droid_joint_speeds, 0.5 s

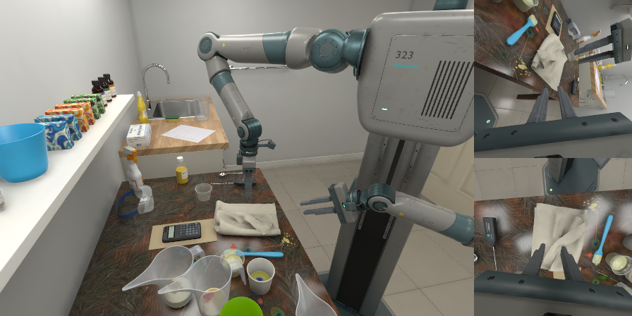R joints 11 93 -81 138 27 -48 -51, 164 -457 936, 0 0 -100, 84 54 0, 41. L joints -1 15 -82 115 10 -42 69, 110 -234 912, 0 -85 -53, -17 -52 83, 24. Torso joints 933. Camera 862 -38 1508, -73 -50 -46, -56 83 0

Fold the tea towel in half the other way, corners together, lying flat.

[-0.05, -0.21, -0.02, 0.04, -0.15, -0.21, 0.82, 0.68, 0.00, 0.00, 0.00, 0.00, 0.00, 0.00, 0.00, 0.81, 0.000]
